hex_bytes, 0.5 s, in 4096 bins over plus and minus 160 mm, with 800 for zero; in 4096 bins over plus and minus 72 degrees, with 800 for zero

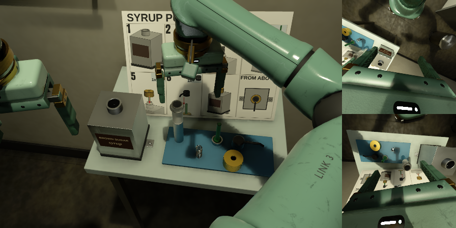R 15 471 413, -4 100 -7, -99 -5 -13, 110. L -232 359 250, 0 100 0, -99 0 -10, 110. Camera 696, -4 79 61, 100 6 0

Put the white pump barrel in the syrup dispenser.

6F093C77584C7AB825000800800800800800800000
